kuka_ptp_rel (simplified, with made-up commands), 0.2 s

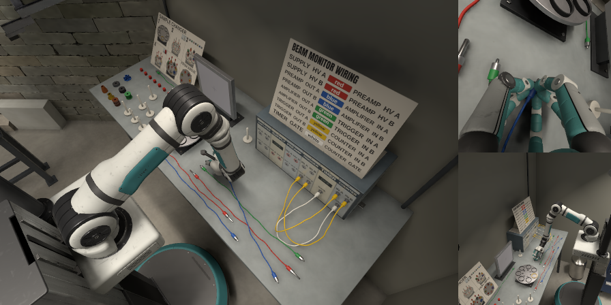R joints 3 62 109 -88 -45 121, 541 150 27, 18 70 -69, 86 -45 -22, 13, tips 0 -15 144, 11 -4 143, 7 10 143, -6 15 144, -13 -9 145. Torso joints 844. Base. Camera 186 -435 1064, 34 46 -82, 74 -67 -7

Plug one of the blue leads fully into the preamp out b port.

PTP_REL {A1 0.01, A2 -2.39, A3 1.52, A4 -0.88, A5 0.02, A6 1.23}
GRIP(0.0)
SET_thumb({thumb_x 0.0, thumb_y 1.6, thumb_z -1.3})
SET_index({index_x -1.8, index_y 0.6, index_z -2.1})
SET_middle({middle_x -1.4, middle_y -1.0, middle_z -1.9})
SET_ring({ring_x 1.3, ring_y -1.9, ring_z -1.6})
SET_little({little_x 2.2, little_y 1.1, little_z -1.6})
